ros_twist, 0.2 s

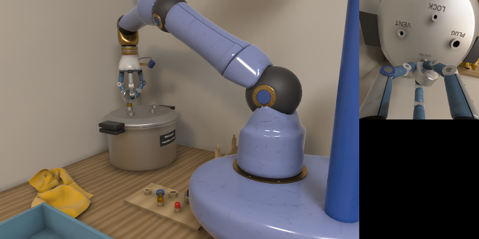R 574 -312 245, 0 0 -100, 54 84 0, 20, tips 0 -17 146, 17 8 146, -16 9 146. Base. Camera 45 616 413, 33 -91 -25, -94 -34 -3

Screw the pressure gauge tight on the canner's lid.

twist: {linear: {x: -0.021, y: 0.025, z: -0.001}, angular: {x: 0.01, y: 0.00, z: -2.17}}
gripper: {position: 0.005}
thumb: {thumb_x: 0.000, thumb_y: 0.004, thumb_z: -0.005}
index: {index_x: -0.010, index_y: -0.002, index_z: -0.011}
middle: {middle_x: 0.005, middle_y: -0.002, middle_z: -0.005}
cmd_vel: {linear: {x: 0.000, y: 0.000}, angular: {z: 0.00}}
